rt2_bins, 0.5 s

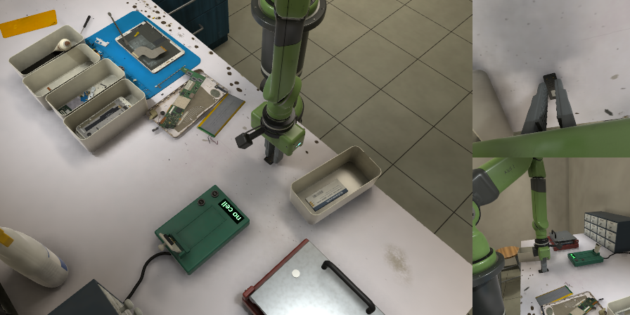R 220 194 750, 0 0 -100, 5 -100 0, 14. Camera 590 506 1533, -33 -40 -85, -75 66 -2

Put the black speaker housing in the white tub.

0 128 127 133 128 128 128 178
